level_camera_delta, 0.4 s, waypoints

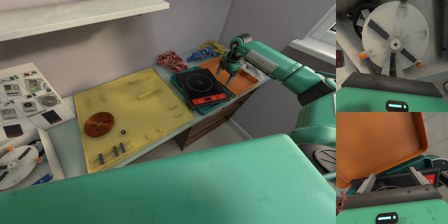R 349 476 576, 0 100 0, 26 0 -96, 100. L -694 503 61, 1 100 0, 23 0 -97, 13. Base. Camera 1362, 0 83 55, 100 0 0

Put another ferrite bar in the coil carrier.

R500500500500500500500 L500501500500500500514 B500500500
